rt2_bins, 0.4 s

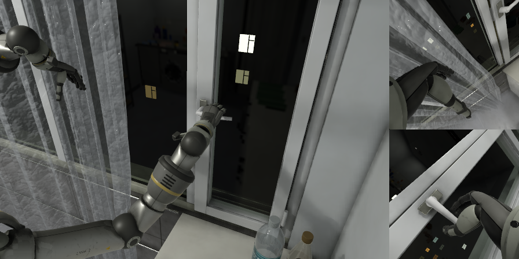R 704 -449 1425, 85 0 -53, 53 0 85, 34, tips 13 13 105, 18 61 105, 4 57 105, -10 57 102, -23 62 92. L 496 -41 1519, 0 0 -100, -100 0 0, 81, tips 13 10 103, 18 -89 104, 3 -89 105, -11 -90 102, -24 -88 86. Camera -76 -704 1849, 80 33 -50, 39 -92 2

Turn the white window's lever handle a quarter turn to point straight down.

0 128 126 129 128 128 128 231 128 139 128 128 121 128 128 124 128 128 124 128 128 122 128 128 128 128 128 128 128 0 128 128 128 128 128 128 128 128 128 128 128 128 128 128 128
